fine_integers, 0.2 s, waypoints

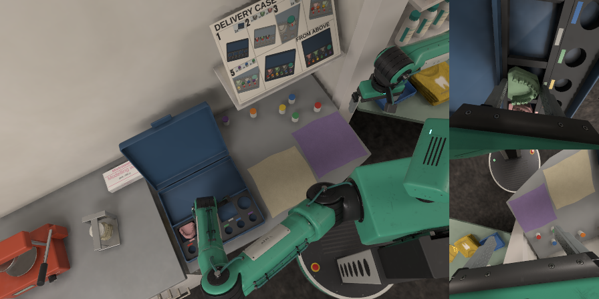R 344 46 420, 0 0 -100, 0 100 0, 110. L 150 672 41, -4 17 -98, -97 -24 0, 61. Base. Camera -110 453 1365, 39 7 -92, -15 -98 -14
34383,4643,42000,-1,-31395,15,11000,15035,67234,4119,-23784,18716,2067,6089,0,0,0

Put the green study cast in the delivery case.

34377,4645,42004,-2,-31405,-1,11000,15031,67150,4105,-23783,18713,2069,7589,-1,-1,0
